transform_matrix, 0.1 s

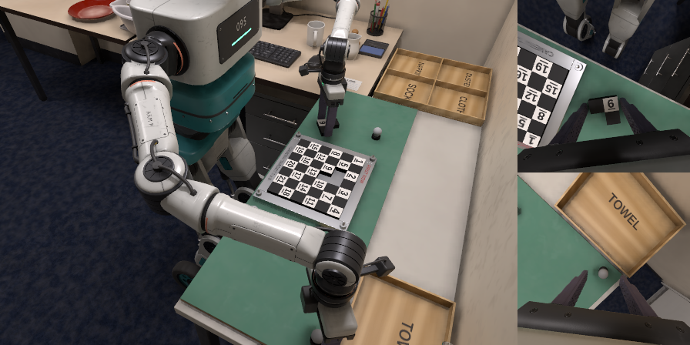R 562 -467 74, 0 0 -100, 57 -82 0, 76. L 345 174 34, 0 0 -100, -56 83 0, 77. Base. Camera 586 -760 788, -32 62 -72, 89 45 -1
right matrix: 0.820 0.573 0.001 0.562 0.573 -0.820 -0.002 -0.467 0.000 0.002 -1.000 0.074; gripper: 0.076
left matrix: -0.831 -0.557 0.000 0.345 -0.556 0.831 0.005 0.174 -0.003 0.004 -1.000 0.034; gripper: 0.077
base: 0.000 0.000 0.000

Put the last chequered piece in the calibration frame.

left matrix: -0.826 -0.564 0.000 0.346 -0.564 0.826 0.005 0.173 -0.003 0.004 -1.000 0.034; gripper: 0.061
